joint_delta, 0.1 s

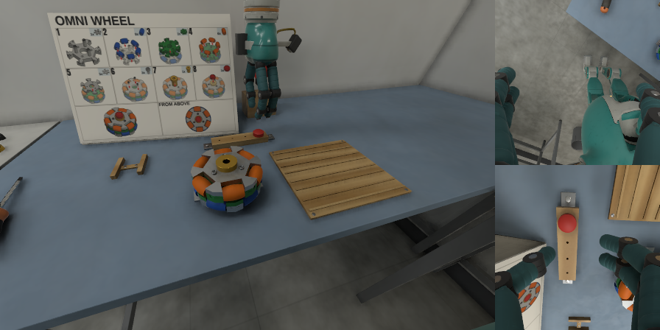R joints 74 83 -76 109 -88 74 67, 415 -345 101, 0 1 -100, -91 41 1, 48, tips 0 -33 145, 12 32 146, -12 32 146. L joints 127 79 -78 102 -54 109 -33, 362 240 450, 0 0 -100, 0 -100 0, 126, tips 0 75 145, 12 -74 147, -12 -74 147. Torso joints 483. Base. Head -46 41. Camera 167 -60 247, 53 -54 -65, -71 -70 0

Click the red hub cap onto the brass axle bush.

R477487490468480479529501t500500500i500500500m500501500 L501501500501500501500500 B500500500 E500499
